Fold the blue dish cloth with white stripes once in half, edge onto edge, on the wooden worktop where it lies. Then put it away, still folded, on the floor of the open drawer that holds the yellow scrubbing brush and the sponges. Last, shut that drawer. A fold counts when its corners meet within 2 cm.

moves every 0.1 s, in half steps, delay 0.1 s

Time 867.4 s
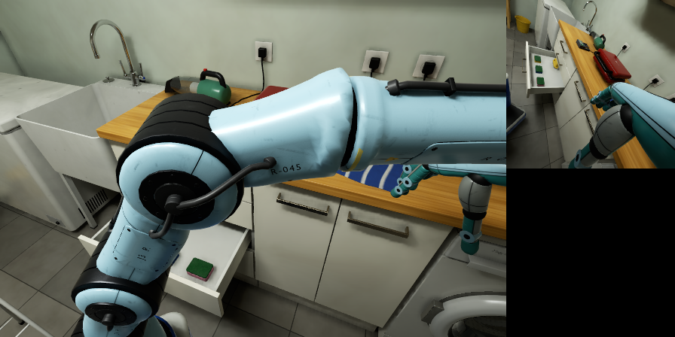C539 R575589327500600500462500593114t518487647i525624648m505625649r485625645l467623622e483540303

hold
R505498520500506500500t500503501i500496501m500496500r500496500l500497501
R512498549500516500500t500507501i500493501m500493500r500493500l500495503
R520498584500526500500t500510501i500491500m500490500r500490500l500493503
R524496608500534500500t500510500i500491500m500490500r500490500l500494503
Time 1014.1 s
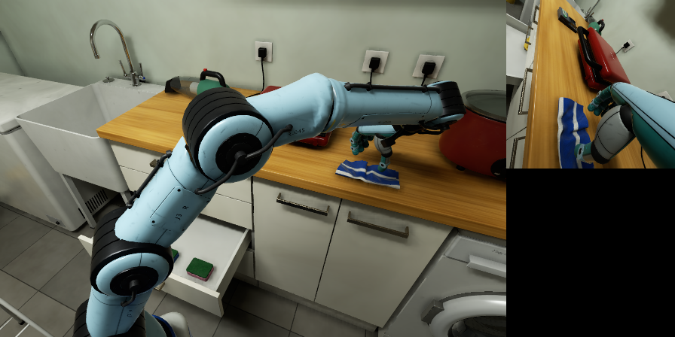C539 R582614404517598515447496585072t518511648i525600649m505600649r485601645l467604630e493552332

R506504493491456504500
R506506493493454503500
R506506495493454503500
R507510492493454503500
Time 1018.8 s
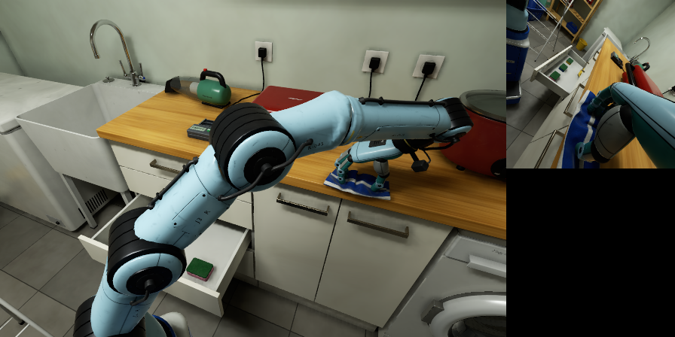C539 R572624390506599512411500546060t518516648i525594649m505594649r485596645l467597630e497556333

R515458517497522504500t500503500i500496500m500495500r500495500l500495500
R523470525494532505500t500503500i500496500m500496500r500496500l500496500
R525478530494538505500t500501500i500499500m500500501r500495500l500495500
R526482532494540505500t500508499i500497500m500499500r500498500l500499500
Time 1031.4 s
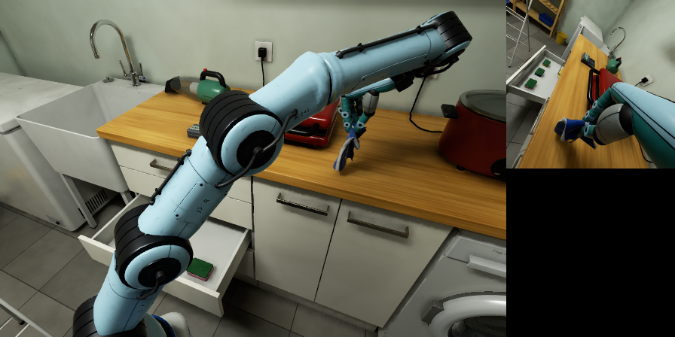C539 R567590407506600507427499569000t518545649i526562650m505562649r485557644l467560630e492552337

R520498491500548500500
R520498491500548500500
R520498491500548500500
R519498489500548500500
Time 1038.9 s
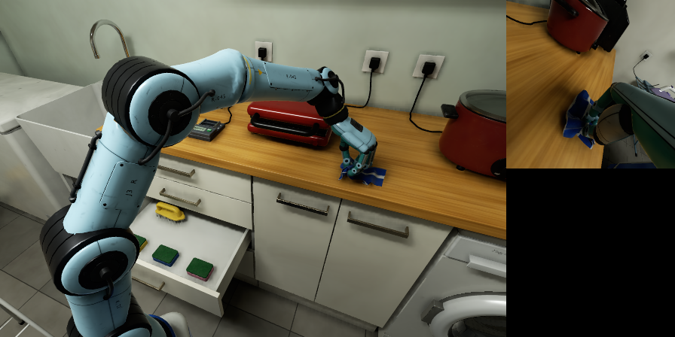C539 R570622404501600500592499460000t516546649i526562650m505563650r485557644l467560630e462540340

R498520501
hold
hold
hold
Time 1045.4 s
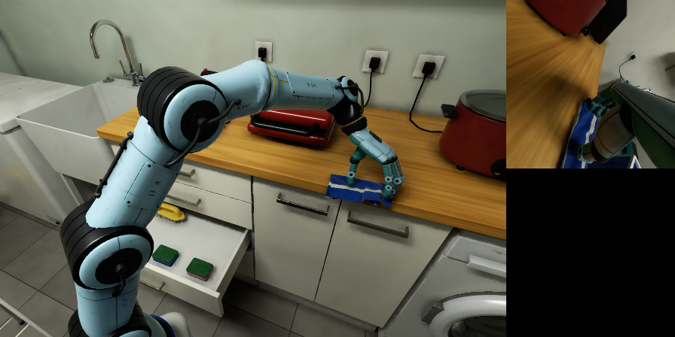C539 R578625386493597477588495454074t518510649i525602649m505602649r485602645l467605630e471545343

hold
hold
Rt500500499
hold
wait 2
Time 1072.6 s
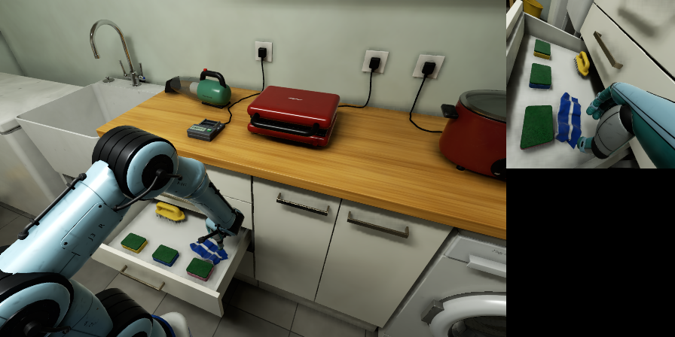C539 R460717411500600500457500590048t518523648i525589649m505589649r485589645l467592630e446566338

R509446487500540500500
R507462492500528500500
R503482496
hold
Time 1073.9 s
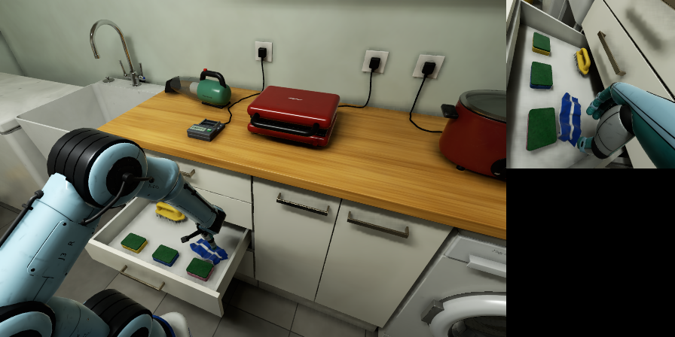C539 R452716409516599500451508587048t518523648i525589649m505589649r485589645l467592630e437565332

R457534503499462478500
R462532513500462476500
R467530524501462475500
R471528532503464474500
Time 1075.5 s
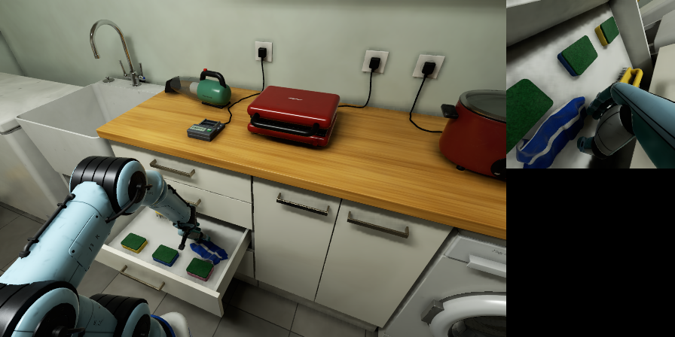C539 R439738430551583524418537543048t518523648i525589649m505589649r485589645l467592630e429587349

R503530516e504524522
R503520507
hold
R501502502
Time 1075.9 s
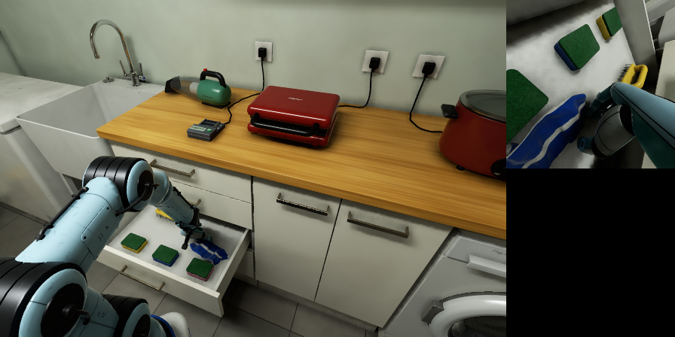C539 R440743433551583524418537543048t518523648i525589649m505589649r485589645l467592630e430590352

hold
hold
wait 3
R502504499
R504510498
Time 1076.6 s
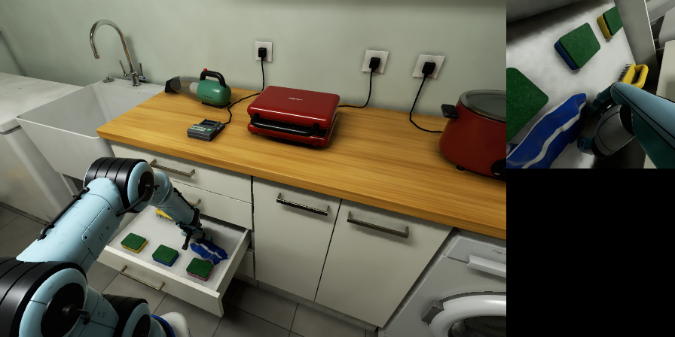C539 R440743433550583525418537543048t518523648i525589649m505589649r485589645l467592630e430590352

R504512500
R504510500499500498500
hold
Ri501502501
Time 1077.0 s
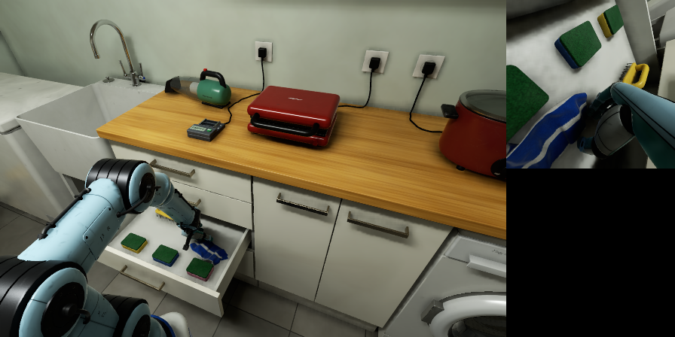C539 R440744434551583525418537543047t518523648i524586648m505589649r485589645l467592630e430591352

R501506497
Ri501504502
hold
Ri501505501
Ri502506501
Ri502507501
R502506495
R503506492i501508501
R503506488497500499500
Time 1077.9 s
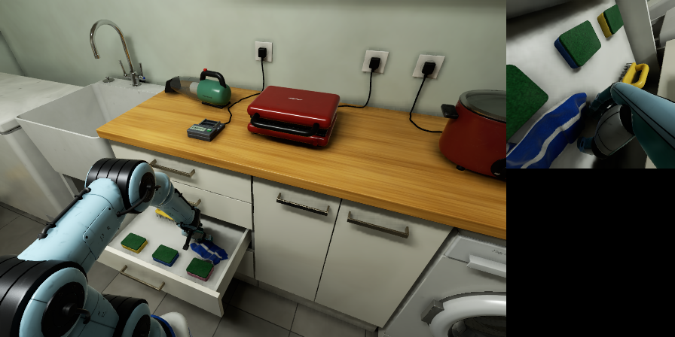C539 R441743434551582525418537544047t518523648i525587649m505589649r485589645l467592630e430591352

R504506485
R506508484i502507500
R505508487i502506500
hold
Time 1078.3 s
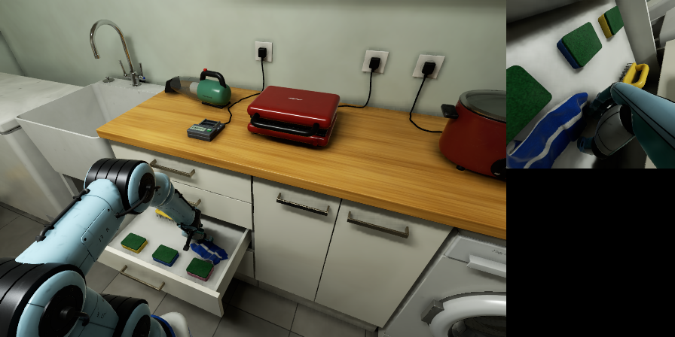C539 R441743432550583525418537543049t518523648i525590649m505589649r485589645l467592630e431591351

hold
Ri502503501
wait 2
R502508490496500500500
R503508488i502502501
R504508485494500501500
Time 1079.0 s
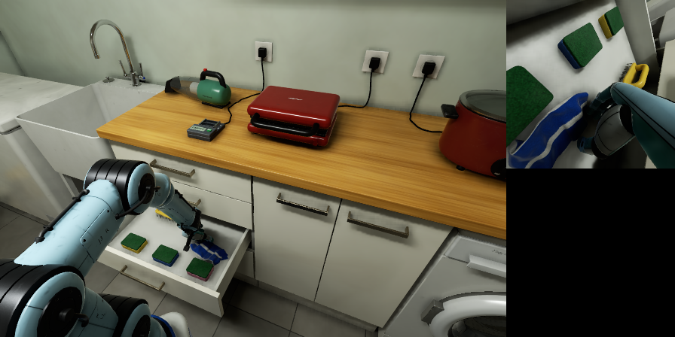C539 R441743432550583524418537543048t518523648i525590649m505589649r485589645l467592630e431590351

R504508485492500502500i502502500
R505508487492500502500
R505508487492500502500
hold
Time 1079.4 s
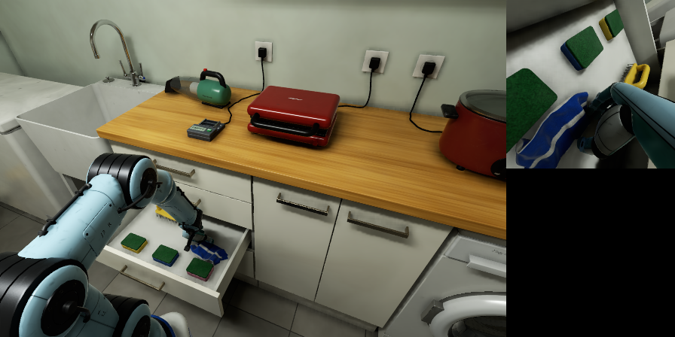C539 R442743430549585522417537542048t518523648i526589649m505589649r485589645l467592630e432588354

hold
hold
Ri501503501
R500508496497500499500
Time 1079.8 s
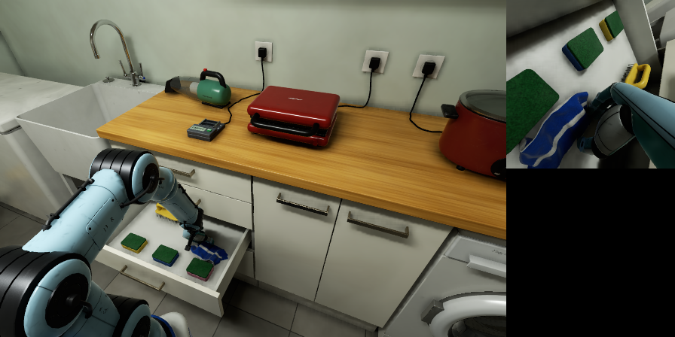C539 R442743429548585521417537542048t518523648i526589649m505589649r485589645l467592630e432587355

Ri500503501
hold
R502508495
R500500496
R497486495i501504500
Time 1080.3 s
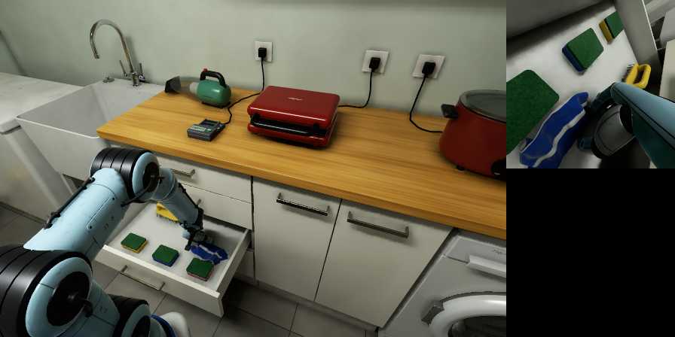C539 R442743429548585520417537541047t518523648i525588649m505589649r485589645l467592630e432587356

R495472489498504501500e497474488
R496460482498510505500i500501500e498464481
R499460470497518512500i500498500
R503468459498526519500i499497500
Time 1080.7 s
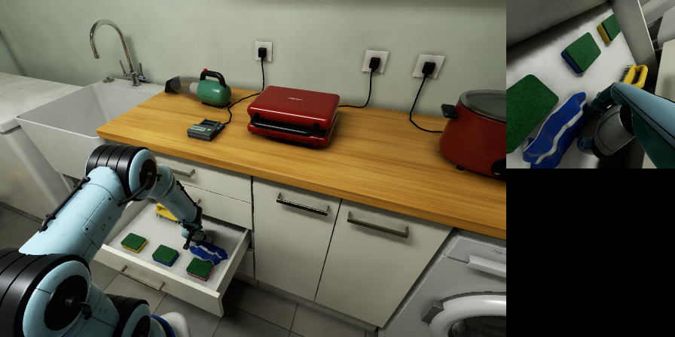C539 R441739427547586518418536544049t518523648i525591650m505589649r485589645l467592630e432582353

R507474455497534521500
R508478452496536524500
R510482455496536524500
R513486461498536523500
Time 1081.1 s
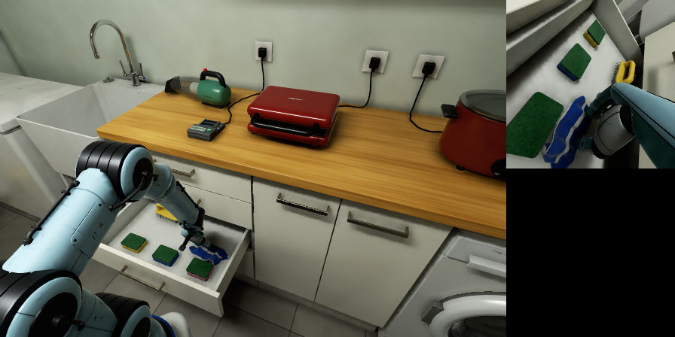C539 R442734419538592509423526559048t518523648i525589649m505589649r485589645l467592630e434577347

R518490472498538523500
R522496485499538522500
R527500496499538522500
R529502502501536522500
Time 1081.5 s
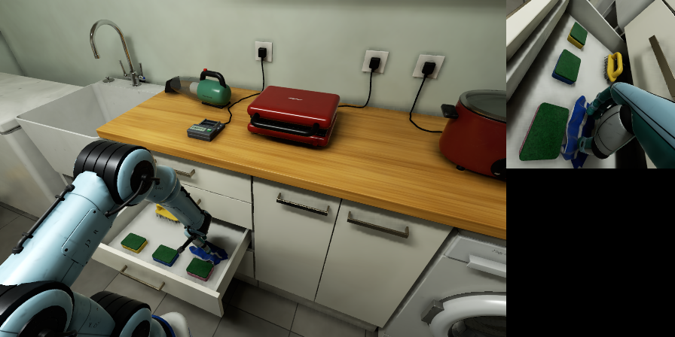C539 R444733414526597501435517574048t518523648i525589649m505589649r485589645l467592630e437576344

R530504503501536522500e527506510
R528504502501534522500e527504514
R521504503501528517500e523500516
R512502501500516509500e513500509
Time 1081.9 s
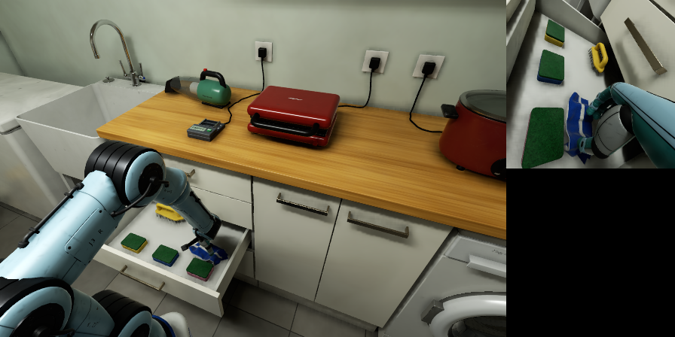C539 R449734414512599497451509587048t518523648i525589649m505589649r485589645l467592630e442577346

hold
R503500501500502500500
R500500500
hold
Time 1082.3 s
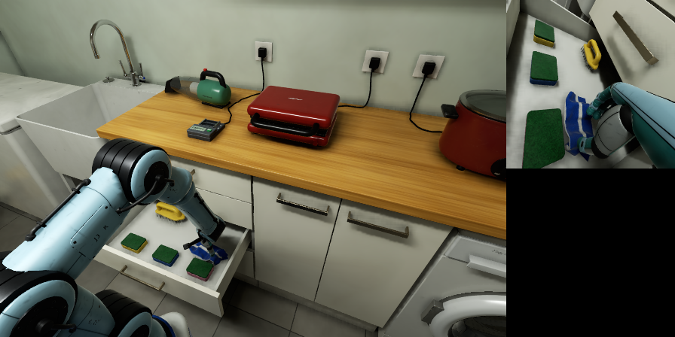C539 R450734414510599497455507589048t518523648i525589649m505589649r485589645l467592630e442577346

R498498501500498500500t500503500i500497500m500498500r500498500l500498500
R497502504505488497500t500506500i500494500m500495500r500495500l500495500
R494504510509476496500i500494500m500495500l500495500
R491506513514468496500t500506500i500494500m500495500r500495500l500495500
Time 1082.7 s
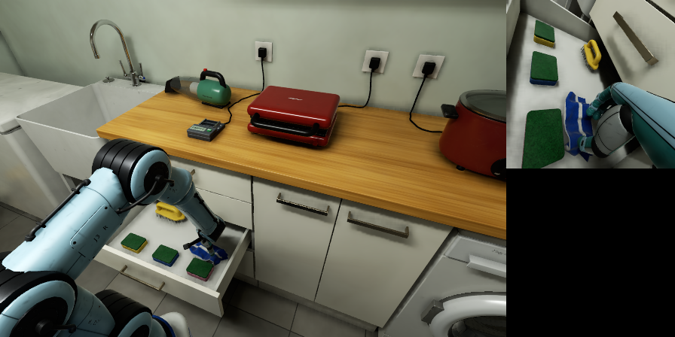C539 R449734415511599499452506587040t518527648i525584649m505585649r485586645l467588630e442578346

R489508514515464495500t500502500i500498500m500499500r500495500l500495500
R489508514517462494500t500507498i500496499m500498499
R489508514517460494500t500502500i500499500m500497500r500499500e510518513
R489508514517460494500t500504499i500497500m500498500r500499500e516512524
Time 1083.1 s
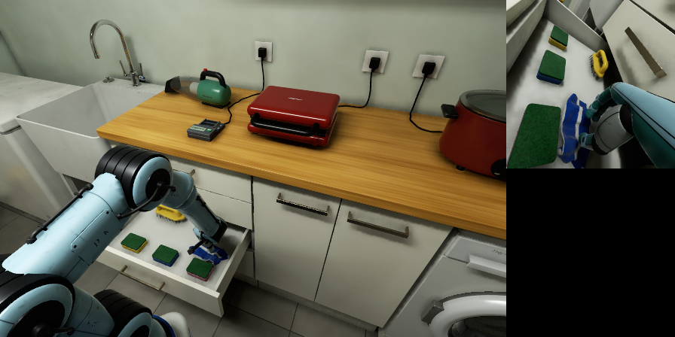C539 R448735418513599510434501575029t518533648i525579649m505582649r485580645l467583630e443582346

R489510514515462495500t500507498i500496499m500498499e517514527
R491514518514466496500t500498500i501500500m500499500
R494520520512472497500
R497530521508482498500i500503501m500500501
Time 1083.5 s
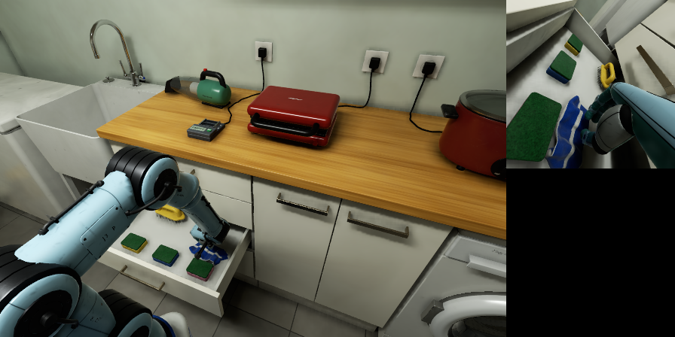C539 R446737421513597522419497559025t518535647i525578649m505579649r485580645l467583630e445585350

R504534522
R507534514
R512528506
R514522498
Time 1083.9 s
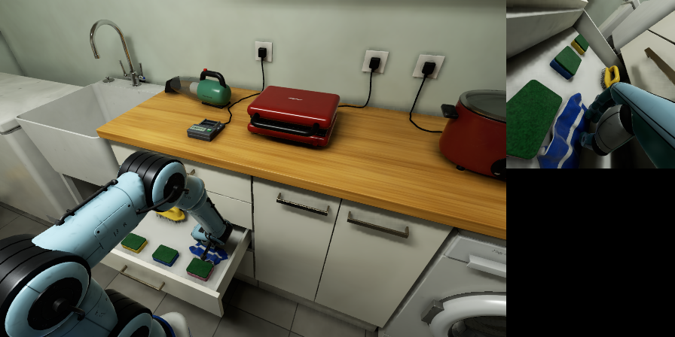C539 R446743424512596525416496554030t518532648i525580650m505579649r485580645l467583630e447590354

R516520497e508520498
R514520493e506522495
R511518495e505520496
R507512497e503512496
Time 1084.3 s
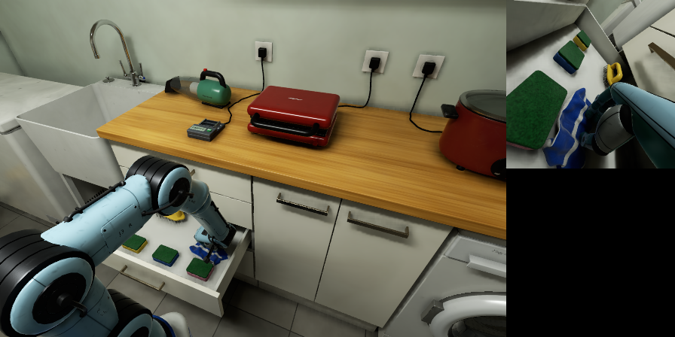C539 R449746424512596525416496554030t518532648i525580650m505579649r485580645l467583630e449594353

hold
hold
hold
Ri500498500
R501506497
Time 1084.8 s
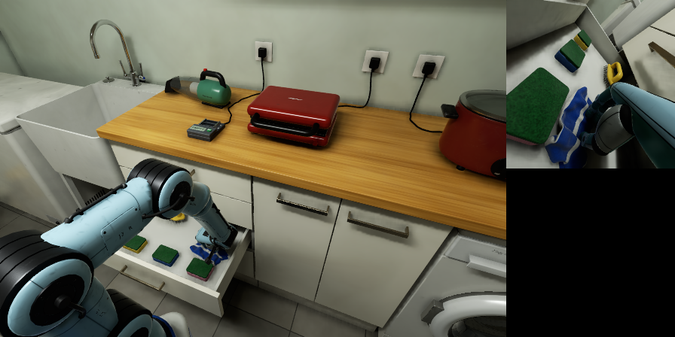C539 R449746424511596526416496554029t518532648i525580649m505579649r485580645l467583630e449594353

hold
Ri501498499
Rt499499501
Ri501498499
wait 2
R496506502t500496501i500501501m500502500r500502500l500501500
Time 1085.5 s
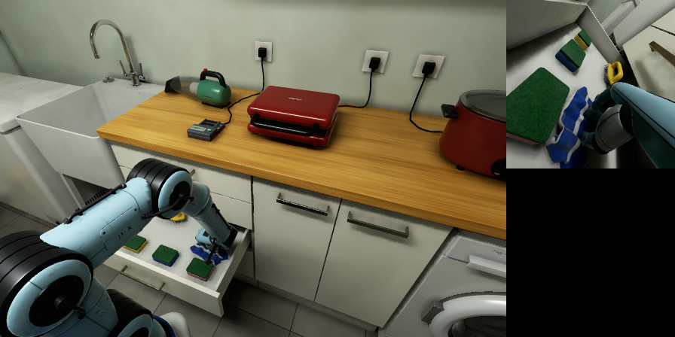C539 R450746423512596525416496554027t517533648i526578648m505579649r485580645l467583630e449594353

R495504503t500491501i499506501m500505500r500505500l500505500
R493504503t500487500i499511500m500508500r500508500l500508500
R493506503t500482500i499516500m500510500r500510500l500510500
R493504503t501480499i500518500m500510500r500511500l501510500
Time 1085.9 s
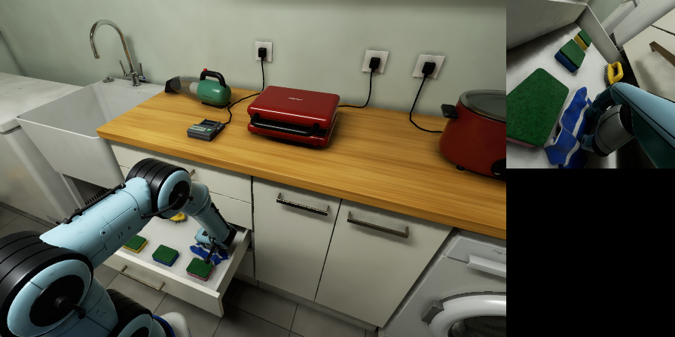C539 R449746424512596525416496554045t517525648i524587649m505588649r485588645l467591630e448594353

R493504503t502481499i500516500m500507500l501507500
R492504502t502485499i501513500l500504500
R492504502i501504500
R492504502t501505500i500497500m500498499r500498500l500498500
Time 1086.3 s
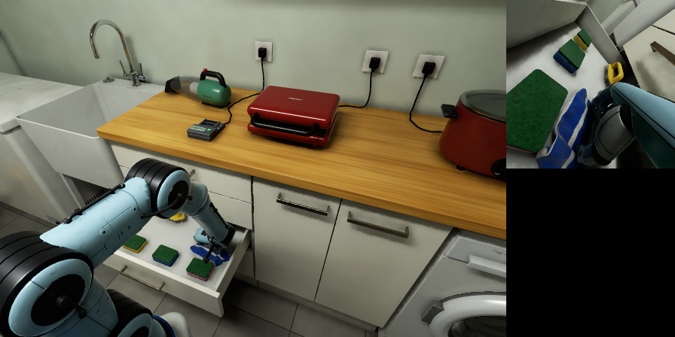C539 R447747425512596525416497554074t517507647i525603649m505595649r485596645l467598630e447594353

R493502503t502516500i500492500m500497499r500496500l500496500
R493502503t502523500i500490500m500496499
R493502503t502520499i500491500m500497500
Ri500494500m500496500r500496500l500496500
